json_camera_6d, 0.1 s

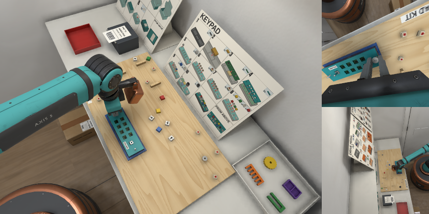R -176 14 730, -7 48 87, -36 -83 43, 18. Camera 721, 7 -48 -87
{"arm": {"position": [-0.176, 0.014, 0.730], "rotation": [-0.929, 0.284, -0.236, -0.362, -0.829, 0.426], "gripper": 0.018}}

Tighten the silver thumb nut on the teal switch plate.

{"arm": {"position": [-0.175, 0.013, 0.731], "rotation": [-0.948, -0.305, 0.095, 0.312, -0.823, 0.474], "gripper": 0.000}}
